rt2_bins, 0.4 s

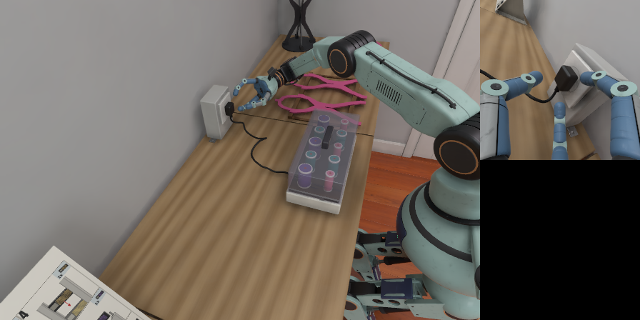R 595 -206 113, 46 88 -10, 88 -47 -5, 57, tips 0 -35 146, 31 22 147, -31 18 147. Base. Camera 193 627 716, 34 -64 -69, -92 -39 -9

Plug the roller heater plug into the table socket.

0 91 115 157 128 128 128 156 128 128 128 128 124 128 128 128 128 128 128 128
